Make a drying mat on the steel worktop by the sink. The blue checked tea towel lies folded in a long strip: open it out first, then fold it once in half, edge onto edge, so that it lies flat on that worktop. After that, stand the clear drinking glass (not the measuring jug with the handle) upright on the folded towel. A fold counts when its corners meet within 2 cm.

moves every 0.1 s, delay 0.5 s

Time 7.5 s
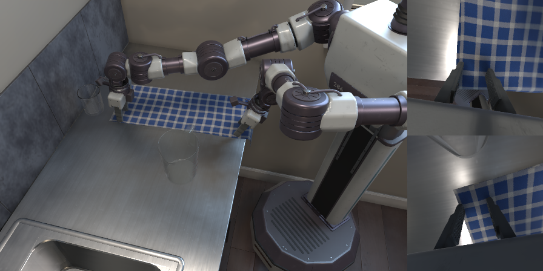C550 R424719455488599502517500599047e506658460 L529719438464593512534501594047e556630375

R504502501501500500490 L502502501500500500490e500506499
R503501501501500500490 L501502500501500500490e501506497
R503501500500500500490 L501502500e500505496
R503501500500500501490 L501501500500500500492e500506498
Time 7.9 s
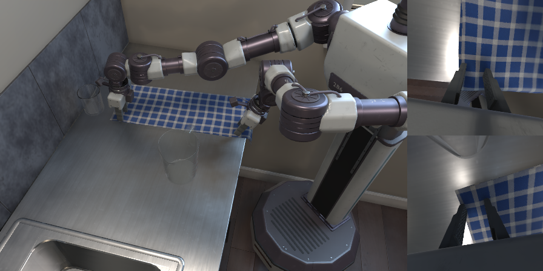C550 R423720455489599502517500599037e506658460 L529719438464592513534500594034e556630374

R503501500500500501492 L501502500e500505500
R503501500500500500495 L501502501500500500494
R503501500 L501502500
R503501500 L500502500
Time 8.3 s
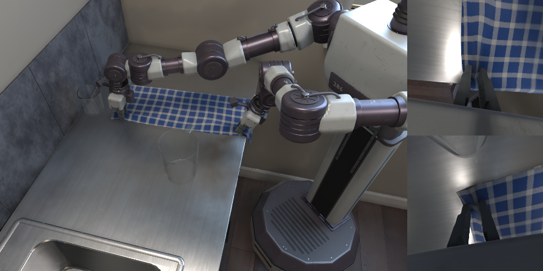C550 R424721455489599502517500599017e506657460 L529720438464592513534500594015e556632374

hold
R503499500 L501500500
R503491500 L501492500
R503482500 L501483500
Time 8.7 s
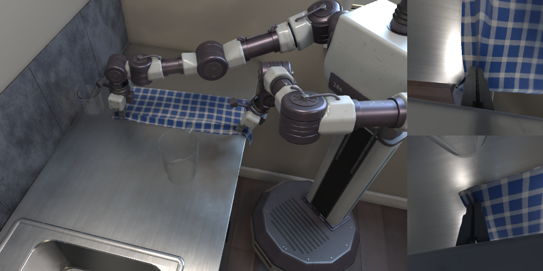C550 R423721456489599502517500598003e506657460 L529720438464592513534500594002e556633374

R503474500500500501495 L501475499
R505473500 L502475499
R505483500 L502484500
R504493500 L502493500
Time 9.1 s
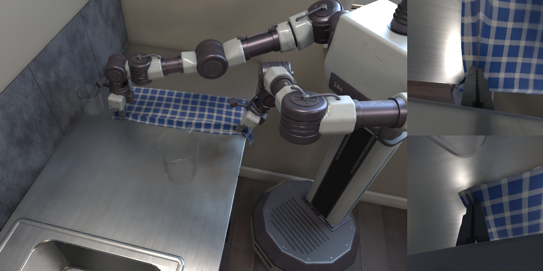C550 R423721456489599502517500599003e506657460 L528720438464592513534500594002e556632374

hold
R502499500
hold
hold
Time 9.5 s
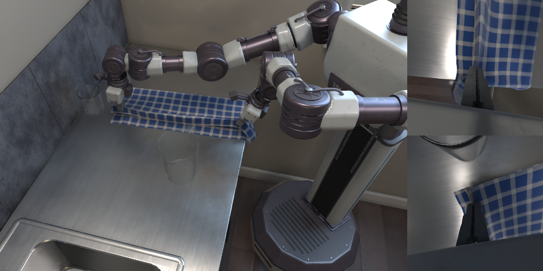C550 R424712455488599502517500599002e507659460 L528711438464592513534500594002e556626373

hold
hold
hold
hold
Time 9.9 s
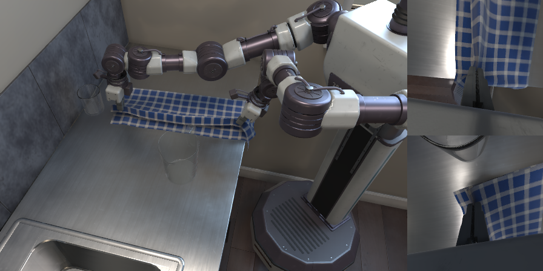C550 R423712456489599502517500598002e506658460 L528711438464592513534500594002e556626373

hold
hold
hold
hold
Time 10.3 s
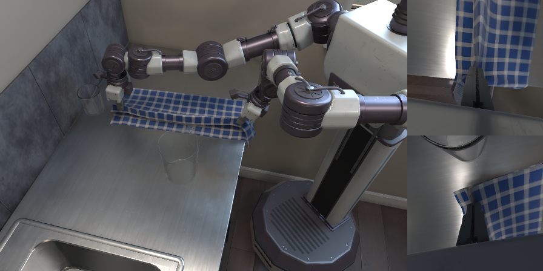C550 R424712456489599502517500598002e506658460 L528711438464592513534500594002e556626373

R502486502498500500500 L499489502502501499500
R502473504495500500500 L496477503505502499500
R501459507491501501500 L493462504508502499500
R501451508489502501500 L492453505510502498500
R501444509487502501500 L491446506511503498500
R500443509487502500500 L490444507512503498500
R499441507486502501500 L490441504512503498500
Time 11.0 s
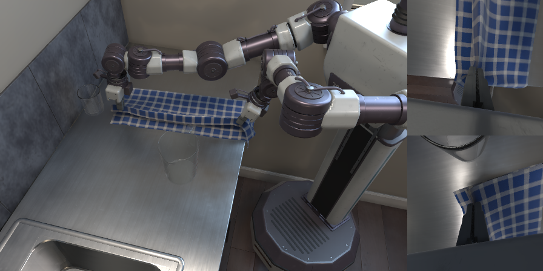C550 R423709456488599500517502598002e506657461 L528708439465592515535498594002e556624371

R499441502486502502500 L490441500510503497500
R499441496485503504500 L491442493508502498500e512466483
R498442489485503504500 L491443486507500499500e515463482
R497442482484503505500 L492443479505499499500
